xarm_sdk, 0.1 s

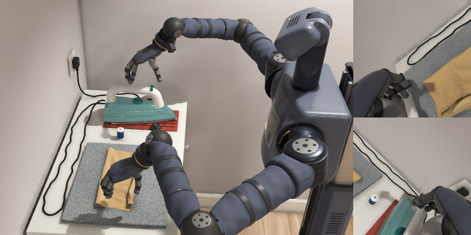R 537 -341 1009, 0 0 -100, 98 18 0, 92, tips 15 -8 124, 20 98 127, 4 102 125, -13 102 122, -28 101 104. L 546 135 913, 0 0 -100, -100 0 0, 60, tips 15 -9 125, 21 -85 125, 4 -84 125, -13 -84 122, -27 -86 109. Camera 358 1128 1889, 3 -81 -58, -100 -6 3
right.set_servo_cartesian([537.4, -340.6, 1009.2, 179.9, 0.1, 100.2])
right.set_gripper_position(817)
right.move_thumb(15.3, -7.8, 124.4)
right.move_index(20.5, 97.5, 126.7)
right.move_middle(3.9, 101.5, 125.0)
right.move_ring(-12.7, 101.8, 121.5)
right.move_little(-27.7, 100.9, 104.1)
left.set_servo_cartesian([546.1, 135.1, 912.9, -179.9, 0.0, -89.9])
left.set_gripper_position(529)
left.move_thumb(15.2, -9.5, 124.6)
left.move_index(21.2, -84.6, 125.4)
left.move_middle(3.6, -83.9, 125.3)
left.move_ring(-12.5, -84.3, 121.9)
left.move_little(-27.2, -86.4, 109.4)

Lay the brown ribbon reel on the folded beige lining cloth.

right.set_servo_cartesian([537.4, -392.6, 1013.0, 179.9, 0.0, 102.2])
right.move_thumb(14.7, -7.1, 124.8)
right.move_index(20.6, 101.7, 125.2)
right.move_middle(3.5, 101.7, 125.1)
right.move_ring(-12.6, 101.4, 122.1)
right.move_little(-27.7, 101.2, 104.5)
left.set_servo_cartesian([543.9, 143.9, 921.8, -180.0, 0.1, -89.9])
left.set_gripper_position(526)
left.move_thumb(15.2, -9.6, 124.6)
left.move_middle(3.7, -84.0, 125.3)
left.move_ring(-12.5, -84.4, 121.9)
left.move_little(-27.2, -86.6, 109.3)
